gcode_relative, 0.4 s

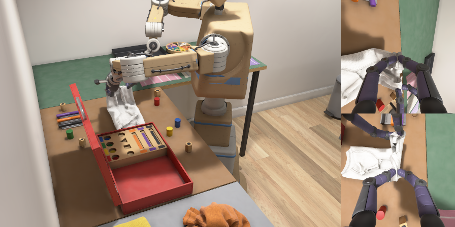R 437 6 119, 50 31 -81, 53 -85 0, 2, tips 0 -13 145, 0 5 147. L 522 67 119, 45 -55 -71, 34 -62 70, 0, tips 0 7 146, 0 -10 145. Base. Camera 35 1410 905, 11 -83 -55, -99 -14 1

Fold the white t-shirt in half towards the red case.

T1 G91 G1 X2.8 Y-37.9 Z-0.4 A0.2 B0.0 C-4.1 S0.0
T2 G91 G1 X7.2 Y-44.5 Z-0.2 A0.2 B-0.3 C-4.0 S0.0
M100 (base) -3.8 5.8 4.4
